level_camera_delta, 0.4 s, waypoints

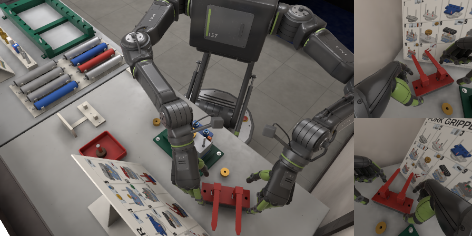R 82 691 264, 44 90 -7, -18 1 -98, 44, tips 15 7 124, 15 88 126, 6 44 74, -10 40 66, -22 39 60. L 205 693 242, -43 90 9, 17 -1 99, 47, tips 15 -4 125, 15 -87 126, 6 -43 74, -10 -40 66, -22 -39 59. Base. Camera 757, 1 81 58, 100 -1 0

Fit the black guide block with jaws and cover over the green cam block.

R503535499500500500499t500500500i500498500m500500500r500500500l501500500 L497535501500500500492t500495500i500504500m500500499r500500500l500500500 B500500500
